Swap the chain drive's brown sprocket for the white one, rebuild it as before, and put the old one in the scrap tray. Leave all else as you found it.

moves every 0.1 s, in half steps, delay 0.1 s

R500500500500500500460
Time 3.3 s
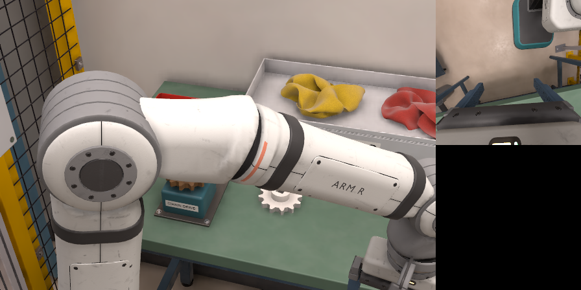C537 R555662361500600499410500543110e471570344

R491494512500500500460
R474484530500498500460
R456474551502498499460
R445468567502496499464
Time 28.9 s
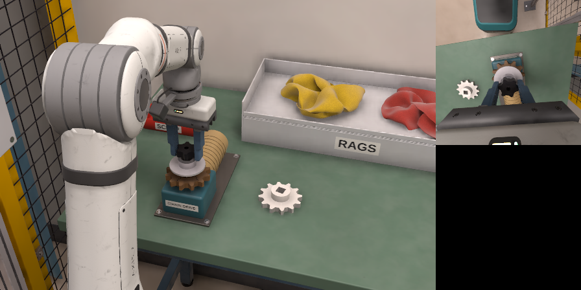C537 R479662458500600500401500513040e465574371

R499494498500382500500
R499494498501382502500
R499494498500382500500
R499494498500382500500
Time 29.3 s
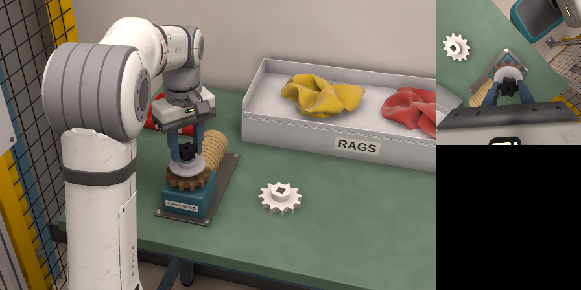C537 R479662458500600500428500430040e465574371

R500494500501380502500
R500494500501380502500
R500494500501382502500
R500494500501382502500
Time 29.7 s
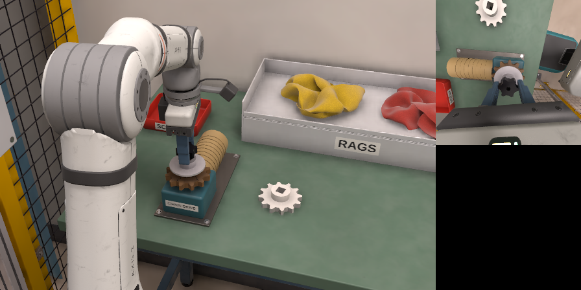C537 R479662458500600500499500400040e465574371

R500494500500382500500
R500494500500382500500
R500494500501380502500
R500494500501404502500
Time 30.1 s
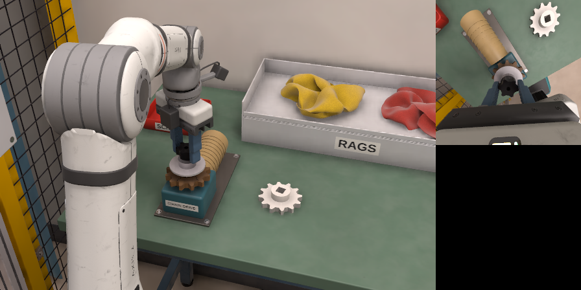C537 R479662458500600500577499436040e465574371

R500494500500450500500
hold
hold
R500500500500500500500
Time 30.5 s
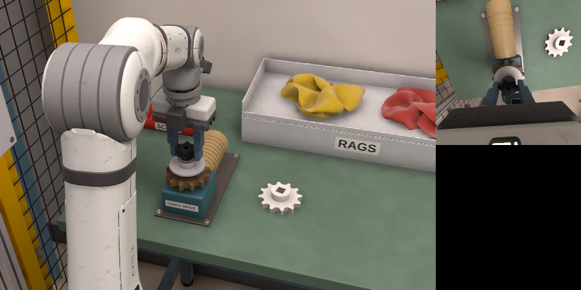C537 R479662458500600500594500466040e465574371

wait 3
R500500500500500500510
R500500500500500500509
hold
hold
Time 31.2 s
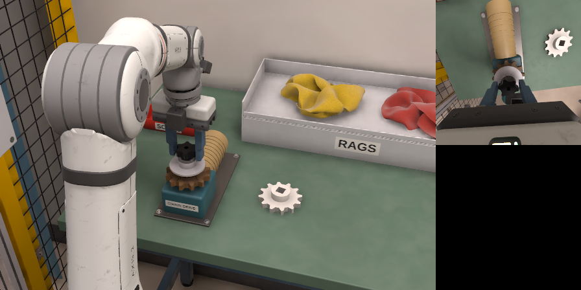C537 R479662458500600500594500466049e465574371

R499500498500502500500
R500498500500536500500
R500498500500584500500
R500500500500612500500
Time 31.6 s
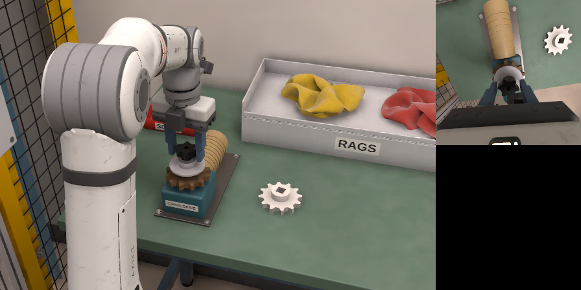C537 R479661458500600500590500456049e465574371

R500500500500618500500
R500498500500618500500
R500498500500618500500
R500500500500620500500
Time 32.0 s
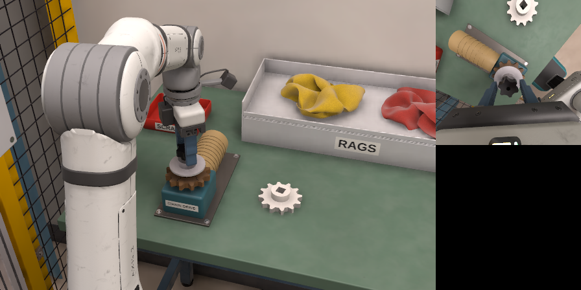C537 R479661458500600500513500401049e465574371

R500500500500620500500
R500500500500618500500
R500500500500618500500
R500500500498618501500
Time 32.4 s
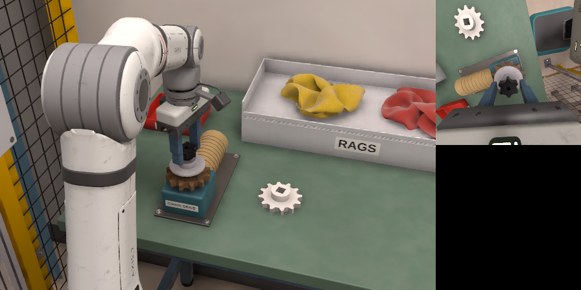C537 R479661458500600500430500428049e465574371

R500500500498618501500
R500500500500618500500
R499498498500618500500
R499498498500618500500
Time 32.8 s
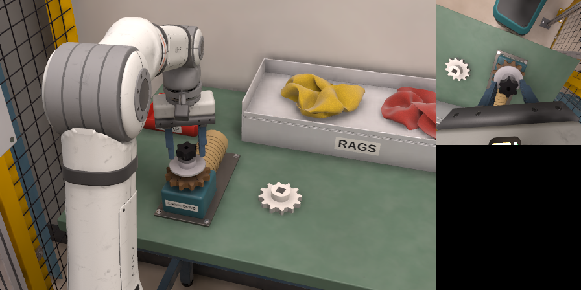C537 R479662458500600500400500509049e465574371

R500500500500620500500
R500500500500620500500
R500500500500618500500
R500500500500618500500
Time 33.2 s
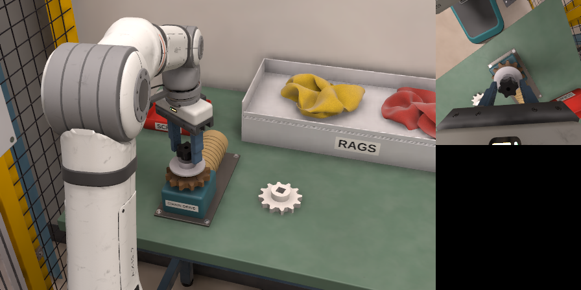C537 R479661458500600500437500577049e465574371

R500500500501618502500
R500498500501618502500
R502498499500616500481
R500500500500582500500
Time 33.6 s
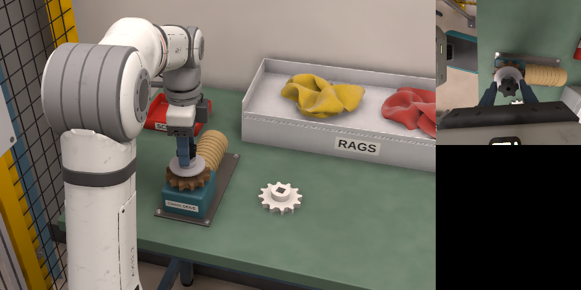C537 R479661458500600500521500598049e465574371

R500500500500536500500
hold
R500500500500498500500
R500498500500464500500
